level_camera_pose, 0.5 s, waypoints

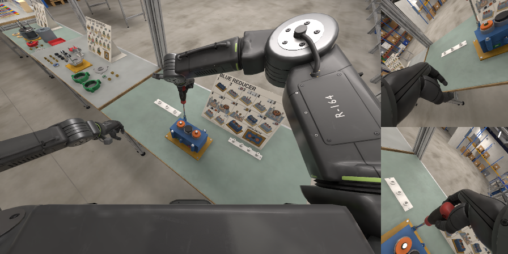R -32 402 464, 0 100 0, 31 0 95, 23, tips 12 21 104, 20 58 106, 5 55 104, -9 35 47, -18 35 43. L -321 508 296, 0 100 0, -17 0 -99, 10, tips 13 -24 105, 13 -56 106, 5 -37 62, -9 -34 55, -18 -33 50. Base. Head 0 56. Camera 1551, 0 83 56, 100 0 0
R492601366500600500531500595023t500500500i500500500m500500500r500500500l500500500 L420627324500600500483500401010t500500500i500500500m500500500r500500500l500500500 B500500500 E500500

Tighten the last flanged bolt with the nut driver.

R492601366500600500519500598028t499497500i500503500m500502500r501500500 L419627324500600500483500401010m500501499 E499500
